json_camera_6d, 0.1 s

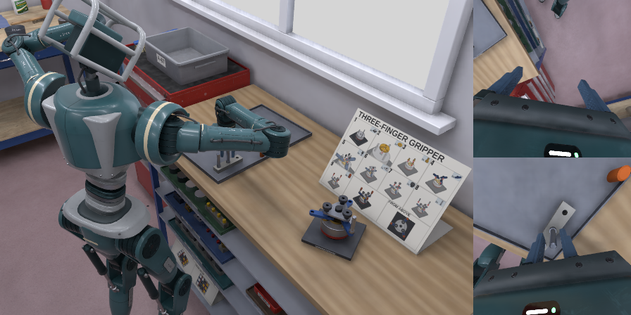R -34 -15 1627, 1 80 60, 100 5 -8, 30. L -487 -299 1621, 1 80 60, -100 -1 3, 110. Base. Camera 1023, -1 -80 -60
{"right": {"position": [-0.034, -0.015, 1.627], "rotation": [0.095, -0.596, 0.797, 0.995, 0.047, -0.083], "gripper": 0.030}, "left": {"position": [-0.487, -0.299, 1.621], "rotation": [-0.035, 0.601, -0.799, -0.999, -0.012, 0.035], "gripper": 0.110}, "base": [0.000, 0.000, 0.000]}

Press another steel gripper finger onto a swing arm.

{"right": {"position": [-0.033, -0.015, 1.626], "rotation": [0.095, -0.596, 0.797, 0.995, 0.047, -0.084], "gripper": 0.030}, "left": {"position": [-0.487, -0.299, 1.621], "rotation": [-0.035, 0.601, -0.799, -0.999, -0.012, 0.035], "gripper": 0.110}, "base": [0.000, 0.000, 0.000]}
